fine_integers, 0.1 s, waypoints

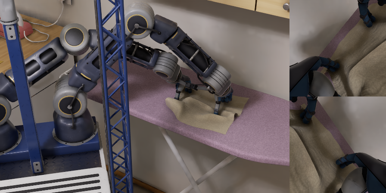R 186 -673 890, 2 -1 -100, 79 -61 2, 81, tips 13 -13 101, 20 83 105, 4 85 104, -8 34 55. L 284 -554 890, 1 -1 -100, -75 67 -2, 80, tips 12 9 103, 20 -83 105, 5 -85 104, -8 -34 55. Camera -1206 -165 1906, 82 -13 -55, -18 -98 -3
18573,-67304,88969,28036,13827,180,8060,1274,-1286,10119,2011,8262,10457,446,8499,10403,-822,3368,5513,28357,-55384,88968,-12836,28641,-268,8031,1180,865,10256,1980,-8311,10463,469,-8541,10379,-827,-3391,5525

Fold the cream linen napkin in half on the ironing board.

18464,-67191,88841,27990,13920,134,7449,1226,-302,10414,2012,7776,10559,529,7982,10550,-824,3345,5504,28258,-55379,88827,-12949,28517,-252,7869,1255,905,10281,1979,-8043,10550,524,-8158,10498,-829,-3390,5536
